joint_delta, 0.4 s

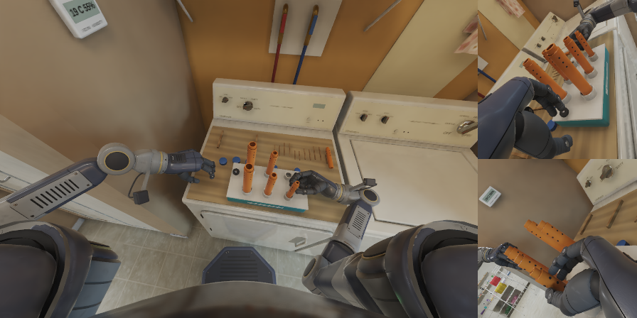R joints 65 7 -23 80 94 -116 -1, 340 -197 1061, -35 94 6, 94 35 0, 17, tips 14 31 124, 23 63 125, 6 63 125, -10 43 56, -22 42 51. L joints 80 78 -101 123 105 -42 -40, 355 117 1101, 9 -26 -96, -33 90 -27, 35, tips 15 -22 125, 24 -72 126, 7 -72 126, -10 -40 66, -21 -39 60. Torso joints 714. Base. Head 0 55. Camera 105 1 1564, 57 0 -82, 0 -100 0

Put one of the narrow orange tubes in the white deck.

R550557463501506522554508t500496500i500504500m500504500r500498504l501499504 L500500500500500500500501t499501500i500499500m500500500r500500500l500499499 B500500500 E499500
